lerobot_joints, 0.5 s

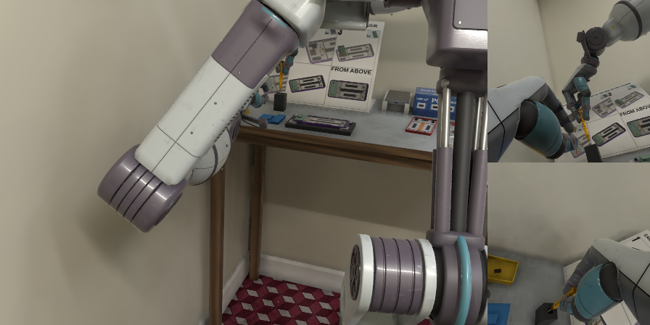R joints 116 3 -104 79 -109 41 -145, 747 323 953, 4 5 -100, 60 79 6, 0, tips 22 46 153, 24 69 155, 9 56 79. L joints 0 34 8 116 23 14 24, 609 362 905, 88 -31 -36, -41 -10 -91, 0, tips 22 -45 154, 25 -71 155, 9 -55 93. Torso joints 463. Base. Camera -817 214 1254, 92 13 -37, 15 -99 3
{"right_j1.pos": 115.8, "right_j2.pos": 2.8, "right_j3.pos": -103.6, "right_j4.pos": 79.0, "right_j5.pos": -109.0, "right_j6.pos": 41.1, "right_j7.pos": -144.8, "right_grip.pos": 0, "right_thumb_x.pos": 21.9, "right_thumb_y.pos": 45.6, "right_thumb_z.pos": 153.4, "right_index_x.pos": 24.5, "right_index_y.pos": 68.8, "right_index_z.pos": 154.9, "right_middle_x.pos": 9.0, "right_middle_y.pos": 56.2, "right_middle_z.pos": 78.8, "left_j1.pos": -0.1, "left_j2.pos": 34.2, "left_j3.pos": 8.0, "left_j4.pos": 116.5, "left_j5.pos": 23.4, "left_j6.pos": 14.0, "left_j7.pos": 24.3, "left_grip.pos": 0, "left_thumb_x.pos": 22.0, "left_thumb_y.pos": -45.3, "left_thumb_z.pos": 153.7, "left_index_x.pos": 24.6, "left_index_y.pos": -70.9, "left_index_z.pos": 155.0, "left_middle_x.pos": 8.6, "left_middle_y.pos": -54.5, "left_middle_z.pos": 92.6, "t1.pos": 463.1, "forward.pos": 0.0, "left.pos": 0.0, "turn_left.pos": 0.0}

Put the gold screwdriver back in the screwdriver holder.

{"right_j1.pos": 114.9, "right_j2.pos": 2.7, "right_j3.pos": -104.0, "right_j4.pos": 78.6, "right_j5.pos": -110.0, "right_j6.pos": 40.5, "right_j7.pos": -144.5, "right_grip.pos": 0, "right_thumb_x.pos": 25.5, "right_thumb_y.pos": 65.4, "right_thumb_z.pos": 146.5, "right_index_x.pos": 27.4, "right_index_y.pos": 50.5, "right_index_z.pos": 147.8, "right_middle_x.pos": 9.0, "right_middle_y.pos": 56.2, "right_middle_z.pos": 78.7, "left_j1.pos": -0.1, "left_j2.pos": 34.2, "left_j3.pos": 8.0, "left_j4.pos": 116.5, "left_j5.pos": 23.4, "left_j6.pos": 14.0, "left_j7.pos": 24.3, "left_grip.pos": 0, "left_thumb_x.pos": 21.8, "left_thumb_y.pos": -45.4, "left_thumb_z.pos": 153.7, "left_index_x.pos": 24.4, "left_index_y.pos": -70.8, "left_index_z.pos": 155.6, "left_middle_x.pos": 8.6, "left_middle_y.pos": -55.1, "left_middle_z.pos": 92.7, "t1.pos": 463.1, "forward.pos": 0.0, "left.pos": 0.1, "turn_left.pos": 0.0}
